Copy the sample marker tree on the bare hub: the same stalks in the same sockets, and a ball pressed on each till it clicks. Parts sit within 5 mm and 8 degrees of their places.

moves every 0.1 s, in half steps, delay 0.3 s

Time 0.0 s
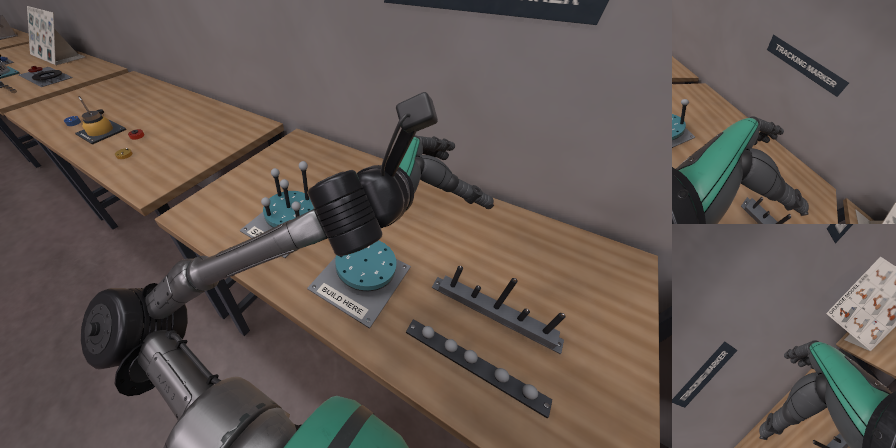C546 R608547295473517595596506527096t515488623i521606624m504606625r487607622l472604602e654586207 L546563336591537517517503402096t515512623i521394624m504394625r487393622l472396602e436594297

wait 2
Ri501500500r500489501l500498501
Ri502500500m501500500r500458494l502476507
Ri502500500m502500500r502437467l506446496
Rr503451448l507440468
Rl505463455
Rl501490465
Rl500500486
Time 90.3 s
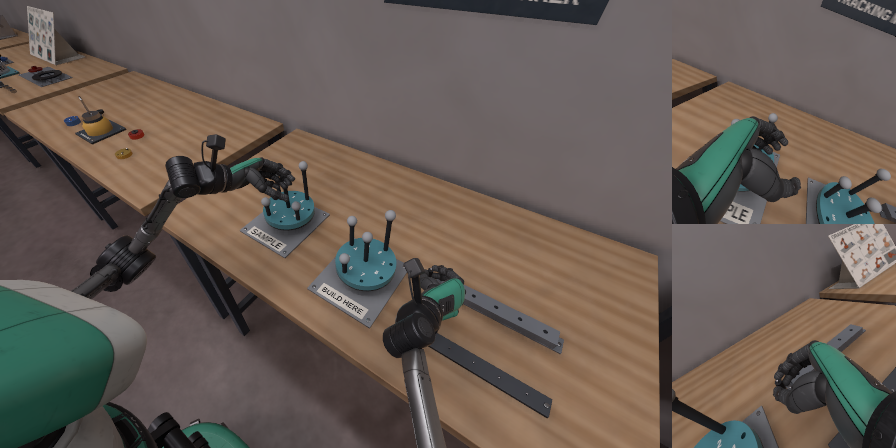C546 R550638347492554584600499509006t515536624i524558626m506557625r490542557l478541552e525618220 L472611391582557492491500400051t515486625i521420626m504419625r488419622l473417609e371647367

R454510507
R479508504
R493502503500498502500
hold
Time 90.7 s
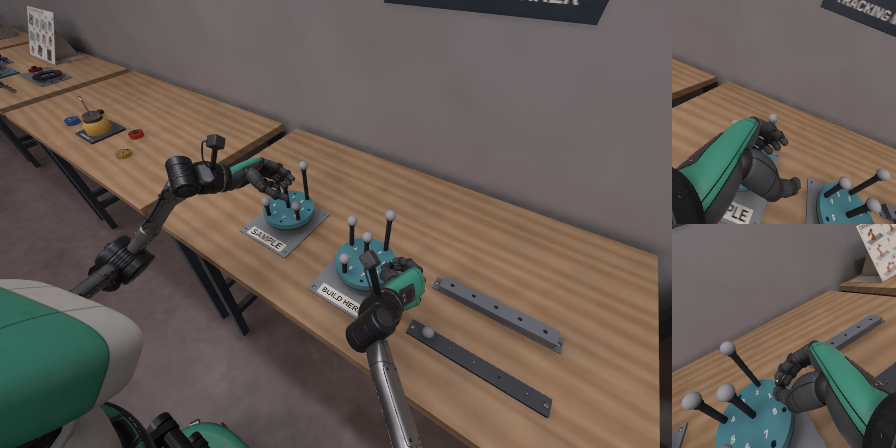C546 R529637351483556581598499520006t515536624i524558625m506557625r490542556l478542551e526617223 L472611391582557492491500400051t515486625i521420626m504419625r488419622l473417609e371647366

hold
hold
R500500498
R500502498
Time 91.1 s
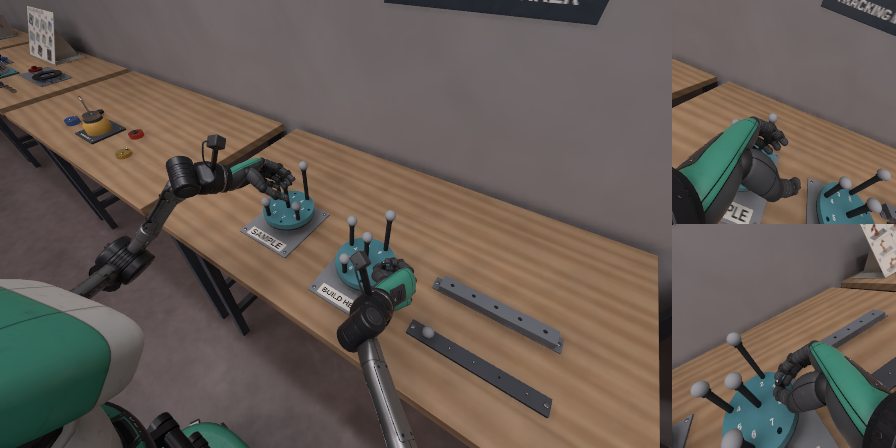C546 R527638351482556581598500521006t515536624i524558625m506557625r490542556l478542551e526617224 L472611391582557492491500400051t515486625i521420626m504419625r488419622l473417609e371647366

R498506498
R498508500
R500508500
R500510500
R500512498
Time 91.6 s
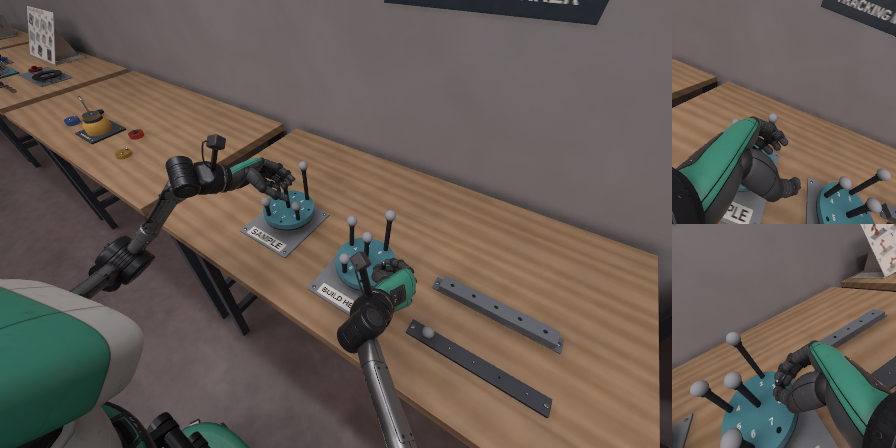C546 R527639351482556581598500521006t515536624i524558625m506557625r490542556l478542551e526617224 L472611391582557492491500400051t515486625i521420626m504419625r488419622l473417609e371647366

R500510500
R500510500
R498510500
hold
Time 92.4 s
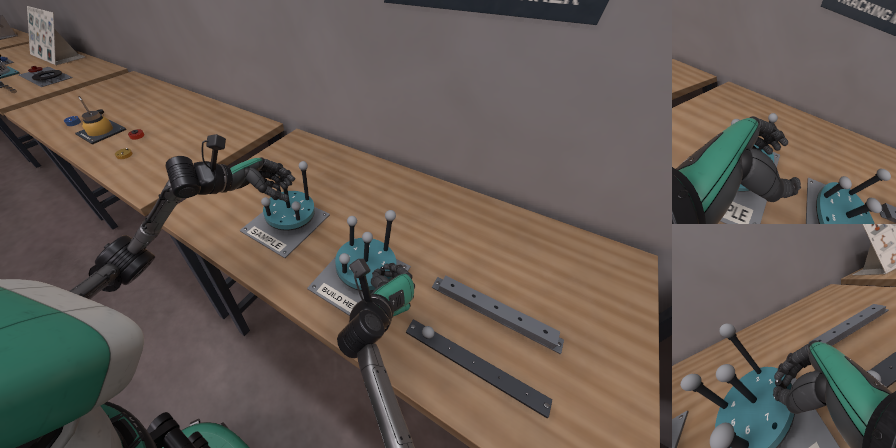C546 R527643351482556581598500521006t515536624i524558625m506557625r490542556l478542551e526618224 L472611391582557492491500400051t515486625i521420626m504419625r488419622l473417609e371647366

R500500498t500499500i500501500m500501500
R501500494t500499500i500501500m500502500
R509498475t500498500i500502500m500503500
R520498453t500497500i500503500m500503500
R538502432498496500500t500492500i500508500m500509500r500500503l501498502
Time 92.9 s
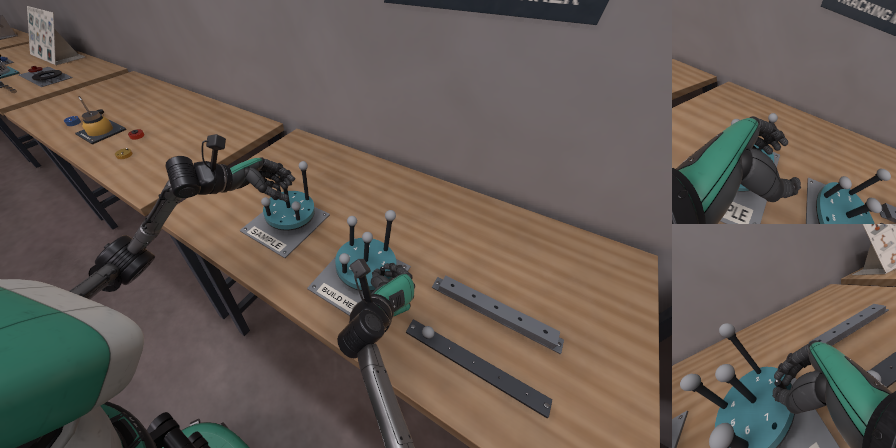C546 R528643351482556581598500521009t516534625i524559626m506558626r490542556l478542551e526618223 L472611391582557492491500400051t515486625i521420626m504419625r488419622l473417609e371647366

R553508417498490498500t500488500i500513500m500513500r500499504l500499503
R563510409496488497500r500497504l501498505
R563510409496486499500r500499505l500499503
R562512412496488499500
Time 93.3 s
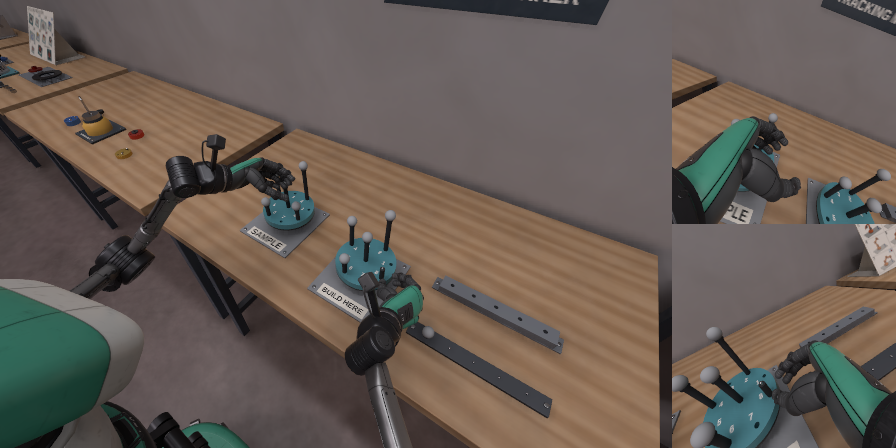C546 R533643340481557580597500523021t515529625i524565626m506565625r490542558l478541552e522620208 L472611391582557492491500400051t515486625i521420626m504419625r488419622l473417609e371647366

R559514420498490500500r500500504l500500502e463516440
R545516440t500499500r500500502e473514460
R530516463r500500502e482510478
R513508484l500500502
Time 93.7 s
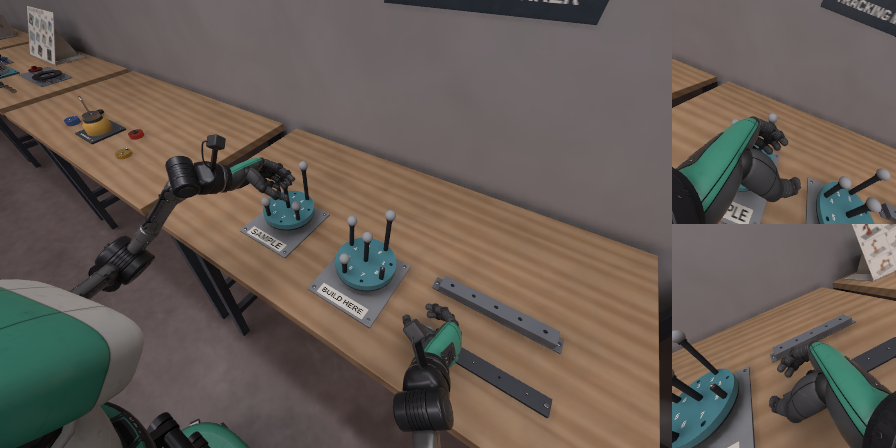C546 R545646323475558577595500531037t515521625i524574626m506573626r490540563l478540556e516622195 L472611391582557492491500400051t515486625i521420626m504419625r488419622l473417609e371647366

Rr500500501
hold
Rl501499501
hold
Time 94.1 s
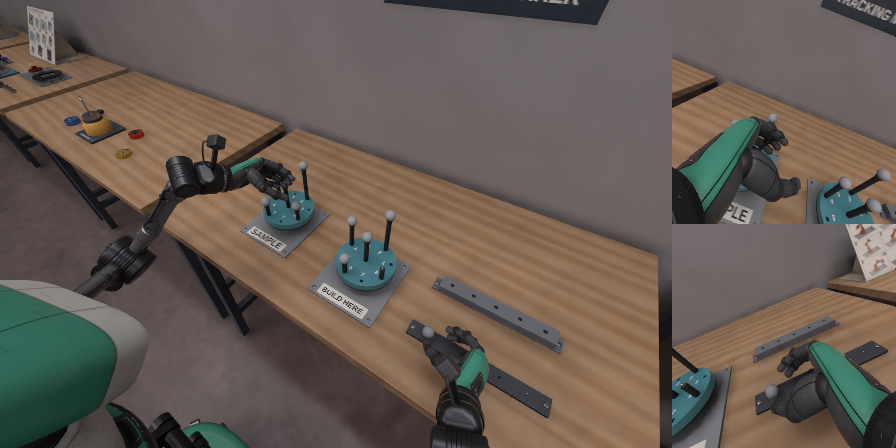C546 R552649314473558577594500533038t515520625i524574626m506574626r490540566l478540558e512624189 L472611391582557492491500400051t515486625i521420626m504419625r488419622l473417609e371647367

hold
R496504507
R495512517
R492522529
R491526533
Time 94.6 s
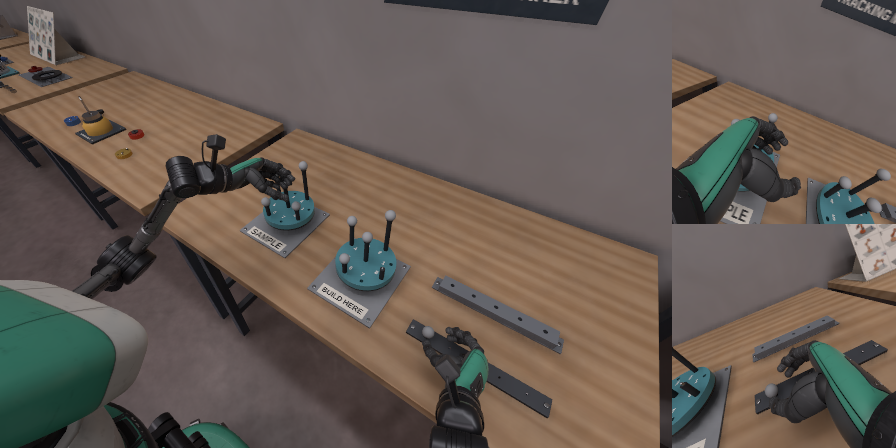C546 R551649314473559576594500533038t515520625i524574626m506574626r490540566l479539560e513624190 L472611391582557492491500400051t515486625i521420626m504419625r488419622l473417609e371647367

R493526527
R495520517
R496510507500500500500
hold
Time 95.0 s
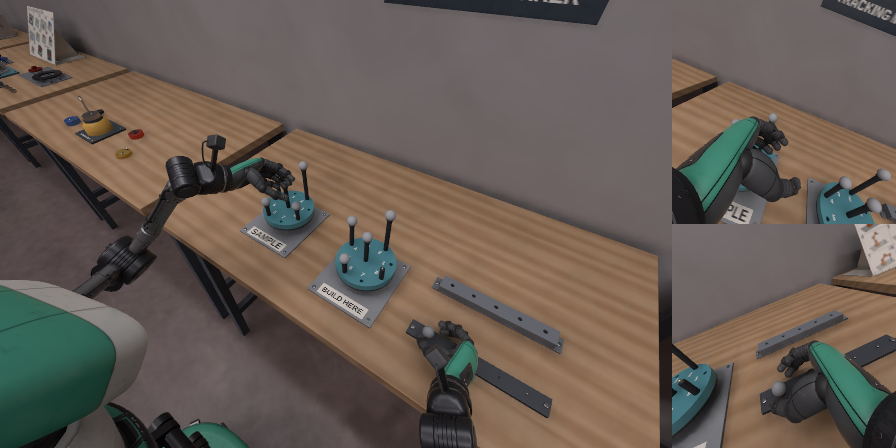C546 R550655321473559576594500533038t515520625i524574626m506574626r490540566l479539560e516624194 L472611391582557492491500400051t515486625i521420626m504419625r488419622l473417609e371647367

hold
Rt500506500i500493500m500494500
Rt500511500i500488500m500488500
Rt500505499i500497499m500498499
Rt500501500i500497500m500498500
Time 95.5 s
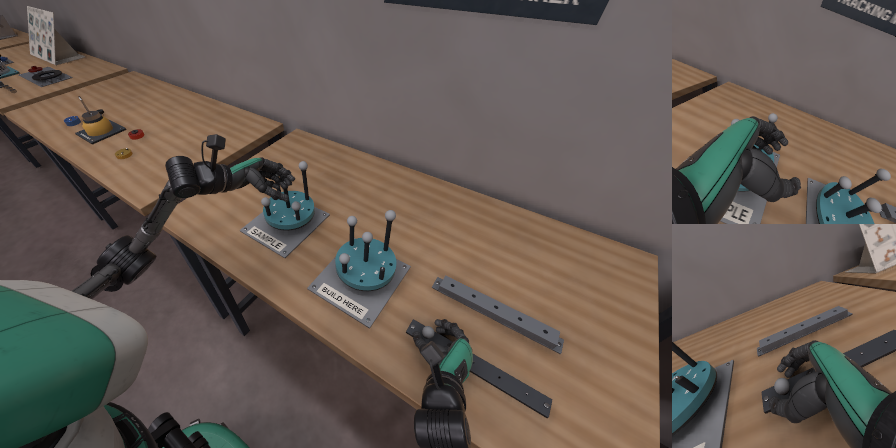C546 R549656322473559576594500533038t515521625i524573626m506573626r490540566l479539560e516624195 L472611391582557492491500400051t515486625i521420626m504419625r488419622l473417609e371647367

Rt500504500i500497500m500496500
Rt500503499i500496499m500496499
Rt500501500i500497500m500498500
Rt500503499i500498499m500497499
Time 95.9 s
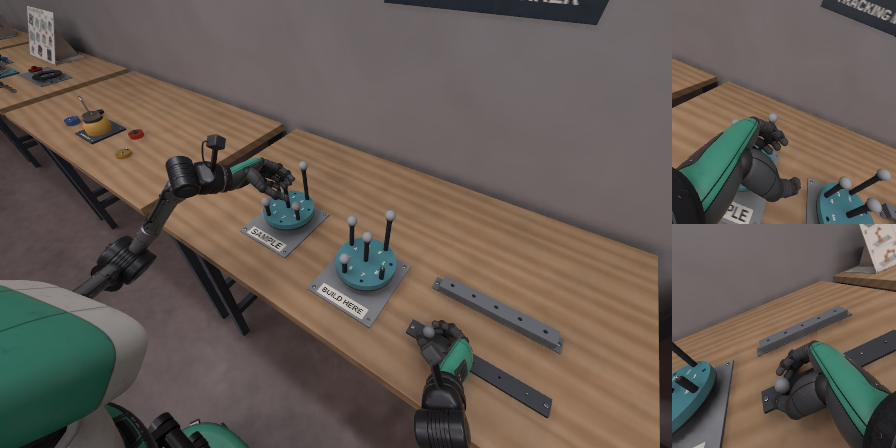C546 R549656322473559576594500533024t515527624i524566626m506567625r490540566l479539560e516624195 L472611391582557492491500400051t515486625i521420626m504419625r488419622l473417609e371647367

Rt500508498i499496499m500495498r500500498l500501498
Rt501514496i499494498m500493497r500500497l501500497
Rt501513497r500500497l501500497
Rt500508498i500497499m500496498r500500497l501500497
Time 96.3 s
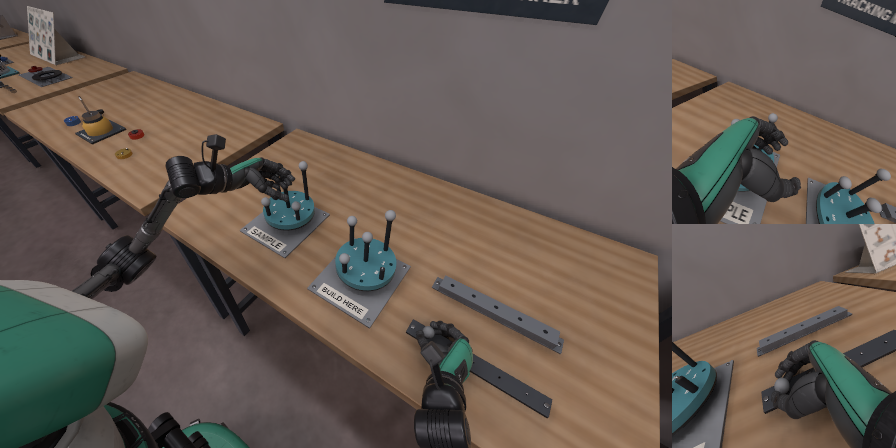C546 R549656322473559576594500533019t515529624i524561625m506564626r490540566l479539560e516624195 L472611391582557492491500400051t515486625i521420626m504419625r488419622l473417609e371647367

R498492500r500500497
R497480504r500500497l500500498
R489468514m499495499r500500497l500500498
R473462533500502500500
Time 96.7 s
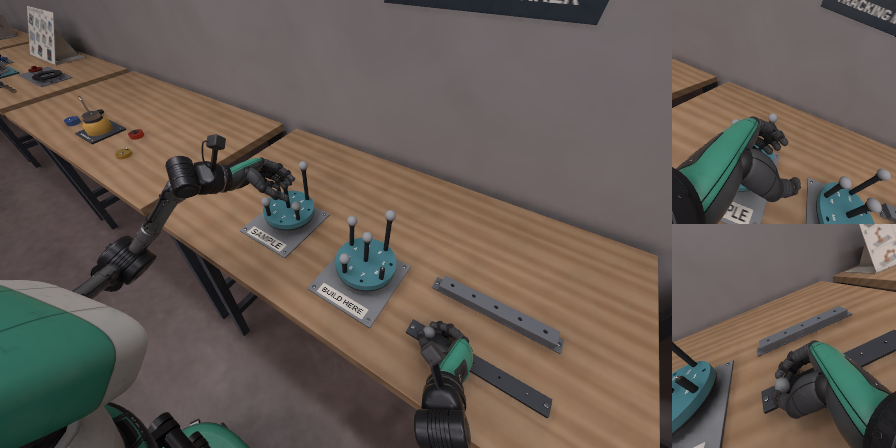C546 R549656322473559576594500533017t515530624i524560625m507564625r490540562l479539556e516624195 L472611391582557492491500400051t515486625i521420626m504419625r488419622l473417609e371647367

R459458551500506500500r500501497l500501498
R451454562500510500500e528480553
R448452567500512500500
R446450569500512498500r499501499l500501499
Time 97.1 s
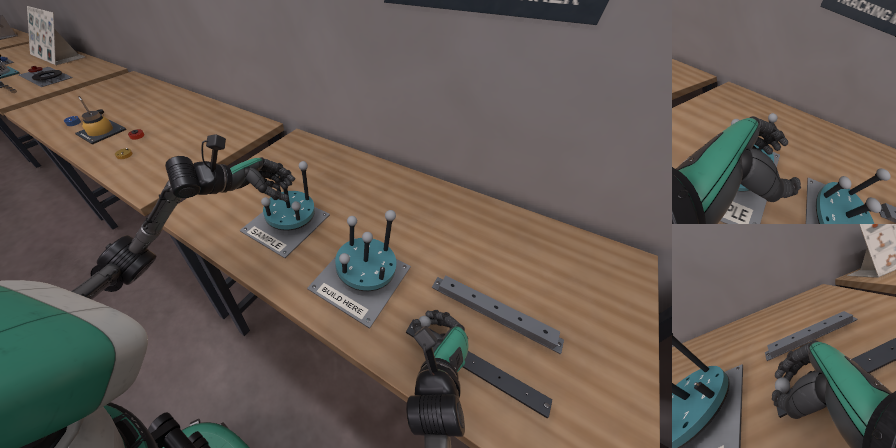C546 R546649326474559577595500532017t515530624i524560625m506564625r490540559l479539553e518623197 L472611391582557492491500400051t515486625i521420626m504419625r488419622l473417609e371647367

R446458567500510500500
R450460566500508500500
R458472555500506500500t501508498m500495498r500502499l500501499
R469484541
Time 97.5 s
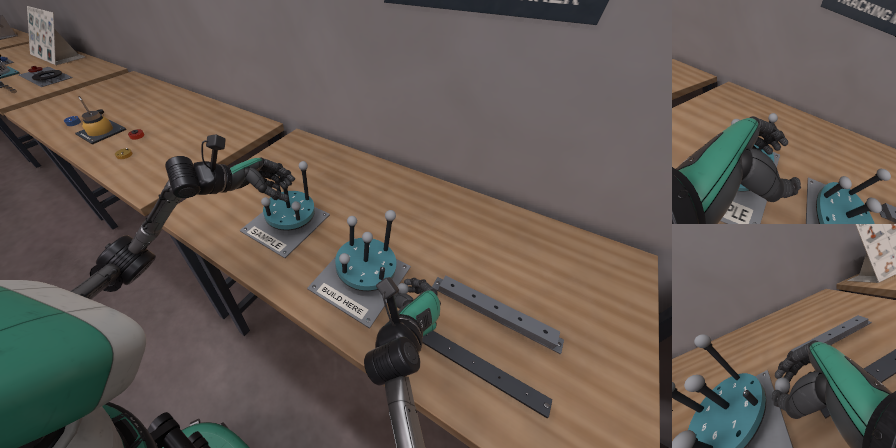C546 R535639341480559578597500524017t515530624i524560625m506564625r490541557l478541552e523619210 L472611391582557493491500400051t515486625i521420626m504419625r488419622l473417609e371647367

R483494523
R492498509
hold
hold
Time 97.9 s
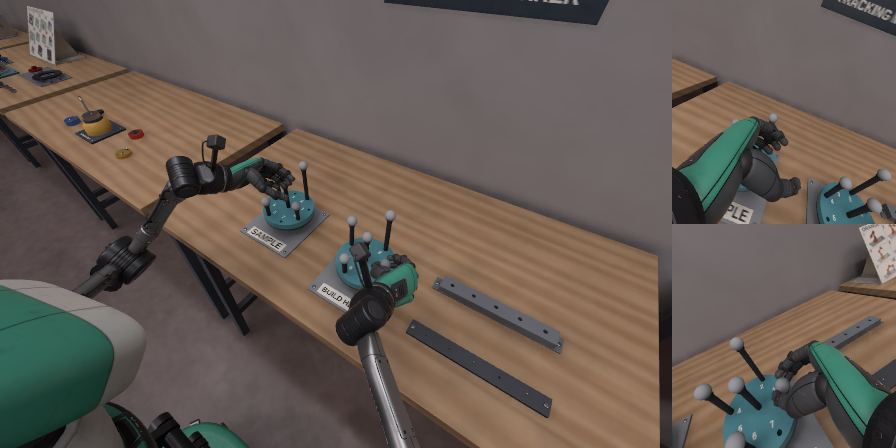C546 R527634352483559579598500521017t515530624i524560625m506564625r490543556l478542551e526615225 L472611391582557492491500400051t515486625i521420626m504419625r488419622l473417609e371647367

R500500500
R500502500
R500508500
R498512500
R498514500
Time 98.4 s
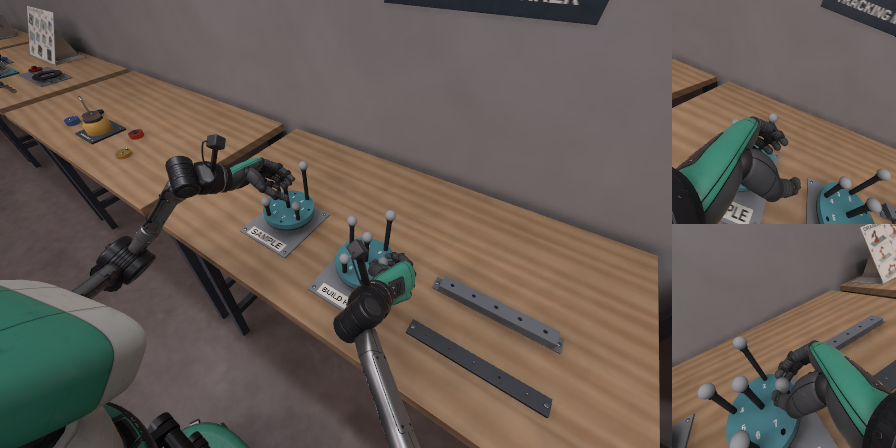C546 R527635352483559579598500521017t515530624i524560625m506564625r490543556l478542551e526615226 L472611391582557492491500400051t515486625i521420626m504419625r488419622l473417609e371647367

R500512500
R500508500
Rt499509498i499496499
R500506500t499510498m500494498
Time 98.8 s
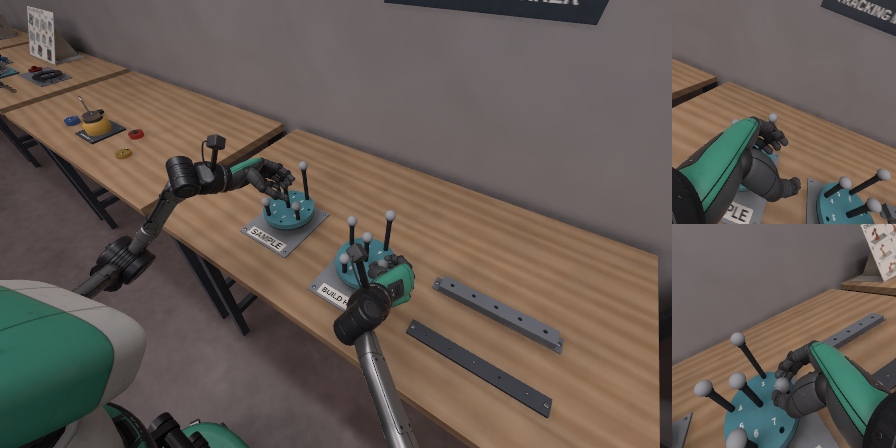C546 R527637352483559579598500521017t516530624i524561625m506564625r490543556l478542551e526616226 L472611391582557492491500400051t515486625i521420626m504419625r488419622l473417609e371647367

Rt499511497i498495499
Rt499508498i499496499m500495498
R500504500t500503499i500498499m500498499 L498496498
Rt500499500i501500500m500501500 L497492495
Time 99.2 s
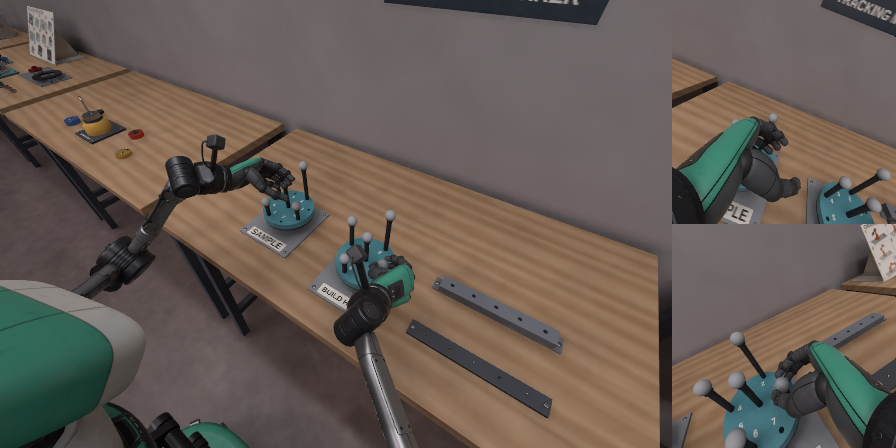C546 R527637352483559579598499521016t516531624i524561625m506564625r490543556l478542551e526616226 L472611391582557492491500400051t515486625i521420626m504419625r488419622l473417609e371647367

R500502500t500498500i500501500m500501500 L495488493
R500500500t500498500i500502500m500502500 L492484490
R500498498t500498500i500503500m500503500 L491480486
R501494494t500495500i500508500m500506500r500499501l500499501 L489476484
R504488480t499489500i499512500m500510500r500499502 L487476481
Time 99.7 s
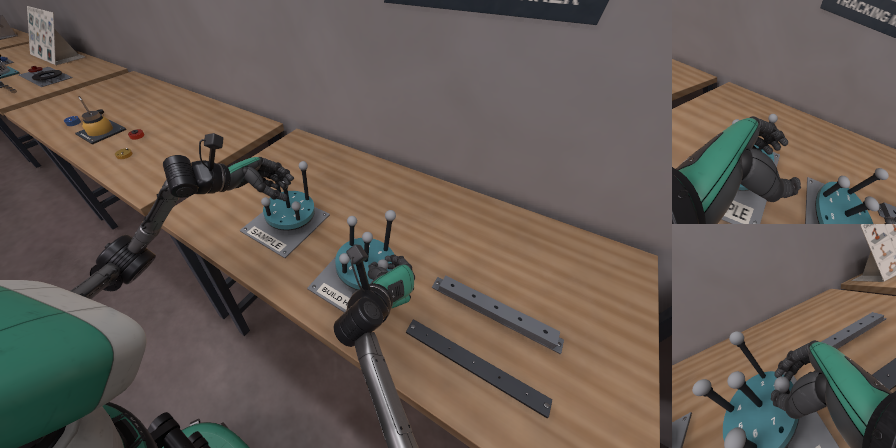C546 R527638352483559579598500521019t516529624i525562625m506565625r490543556l478542551e526616226 L471610390582557493491500400051t515486625i521420626m504419625r488419622l473417609e371647367

R507480463t499484500i499516500m500514500r500498506l501498505 L487474481t500503500i500498500m500498500r500498500l500498500
R512470437t499482500i499517500m500517500r500499504l501499504 L487476481t500508500i500492500m500492500r500492500l499493500
R516464420t500482500i500518500m500517500r500499507l501499506 L487476481t500513500i500487500m500487500r500487500l499489498
R519464414t500482500i500518500m500517500r500499505 L489478484t500516500i500484500m500484500r500484500l500487496
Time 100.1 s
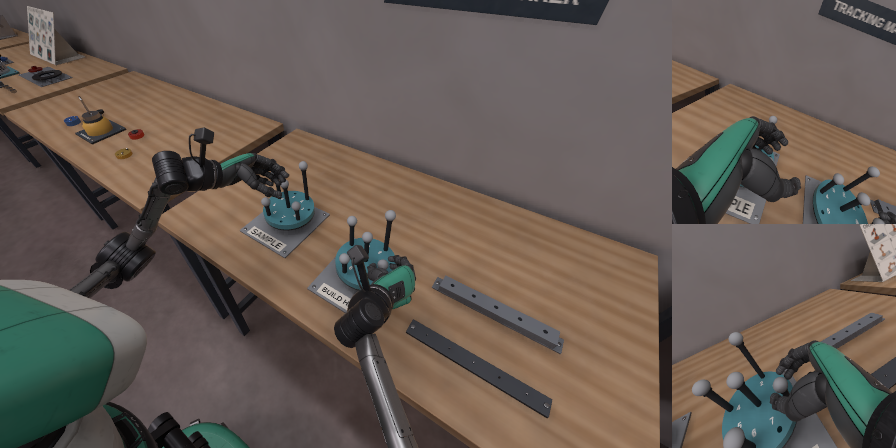C546 R527637350483559579598500521032t516523624i525570625m506571625r490542557l478541551e526616224 L469605387582557493491500400051t515486625i521420626m504419625r488419622l473417609e372645368

R518468420t500488500r500499503l501499503 L491480486
R512480437m500506500r500500501l500500501 L494486491
R509488457r500500501l500500501 L497490495
R504494478
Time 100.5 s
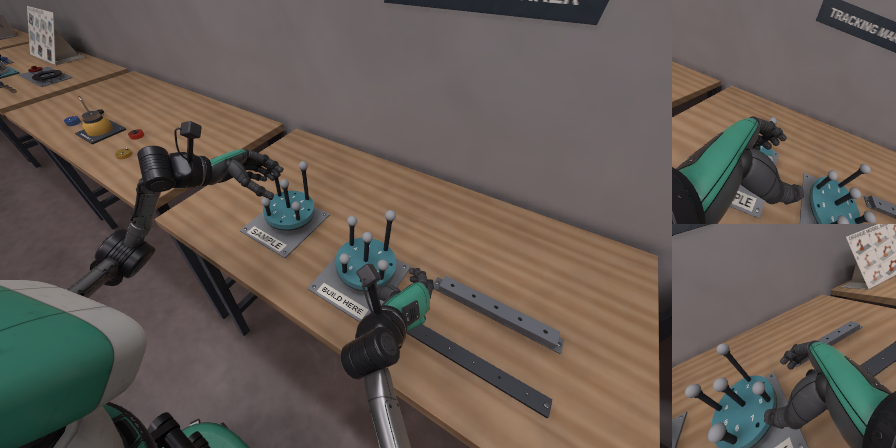C546 R531629333483559579598500521083t515497625i524596625m506596626r490540565l479539558e521619205 L466600383582557493491500400083t515502625i521403626m504404625r488403622l472403606e373642368

hold
hold
hold
hold
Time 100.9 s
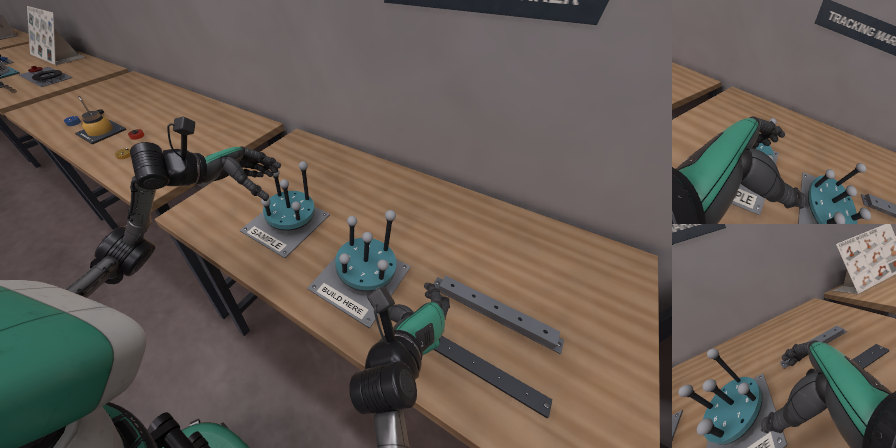C546 R532627325483559579598500521090t515494624i524599625m506599626r490540566l479539559e518620199 L466598382582557492491500400089t515505625i521401626m504401625r488401622l472400605e373641368

hold
hold
hold
hold
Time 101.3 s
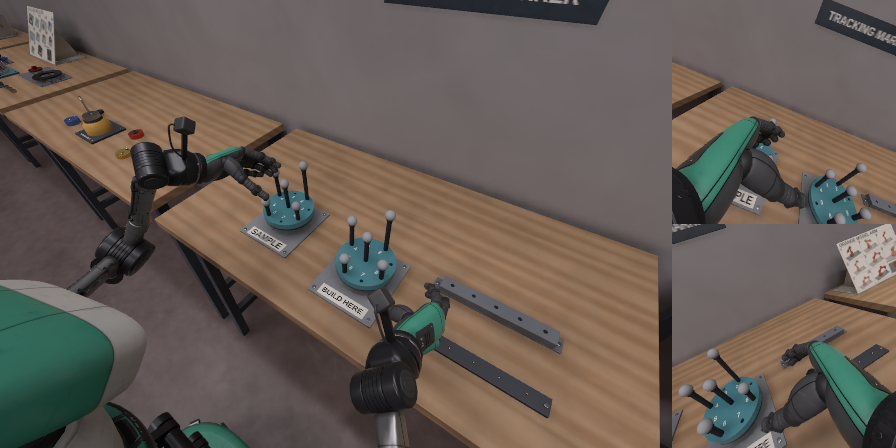C546 R533627325483559579598500521090t515494624i524599625m506599626r490540566l479539559e518620199 L466599382582557492491500400089t515505625i521401626m504401625r488401622l472400605e373641368

hold
hold
hold
hold
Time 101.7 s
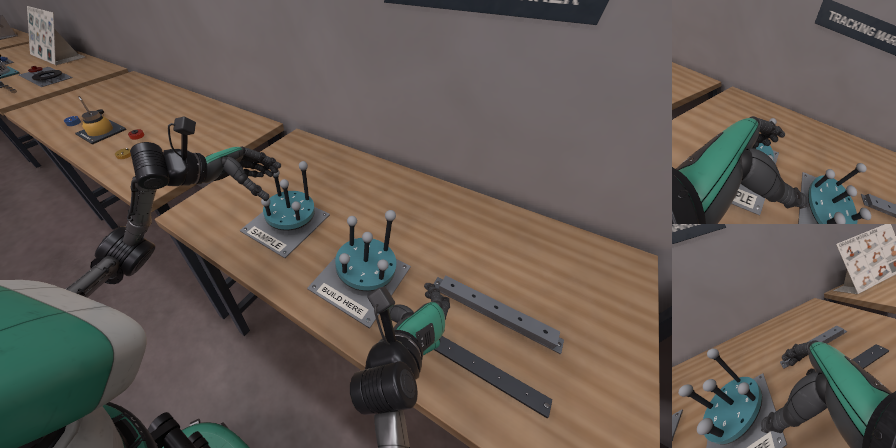C546 R533627325483559579598500521090t515494624i524599625m506599626r490540566l479539559e518620199 L466599382582557492491500400089t515505625i521401626m504401625r488401622l472400605e373641368

done
